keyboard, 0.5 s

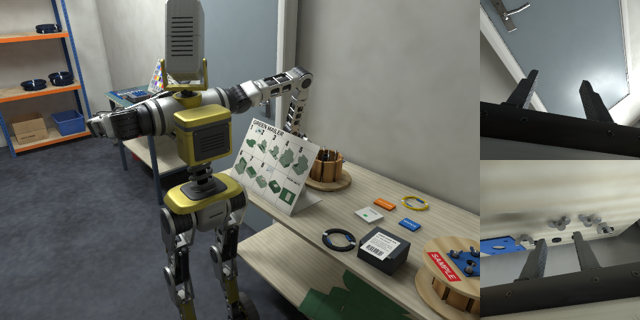R 329 778 1620, 46 75 48, -72 0 69, 40. L -228 415 1578, 44 0 90, -73 -57 36, 62. Base. Camera 1620, -1 46 89, 100 2 0

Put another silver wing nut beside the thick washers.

R> a3 w2 q2
